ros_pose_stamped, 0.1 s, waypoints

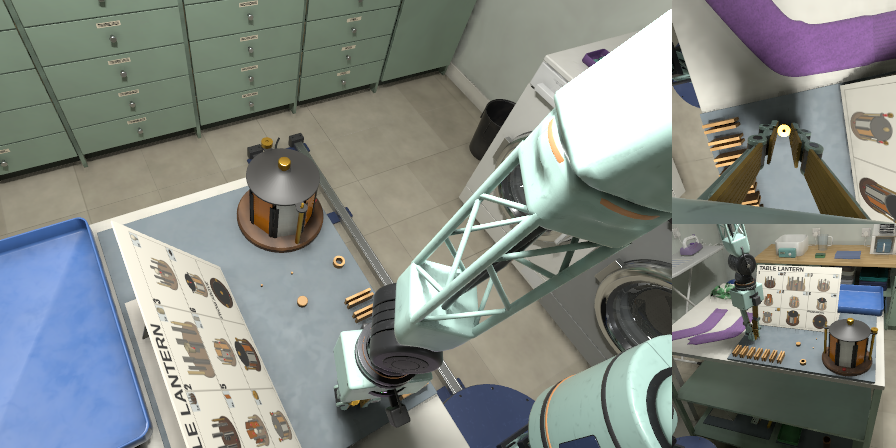R 480 -322 861, 0 0 -100, 94 -35 0, 24. Camera 712 -229 1686, -38 -43 -82, -87 48 15
pose: {position: {x: 0.4804, y: -0.3219, z: 0.8608}, orientation: {x: -0.821, y: -0.571, z: 0.000, w: 0.001}}
gripper: {position: 0.0237}

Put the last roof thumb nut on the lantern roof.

pose: {position: {x: 0.4775, y: -0.3545, z: 0.9176}, orientation: {x: -0.755, y: -0.656, z: 0.000, w: -0.001}}
gripper: {position: 0.0181}
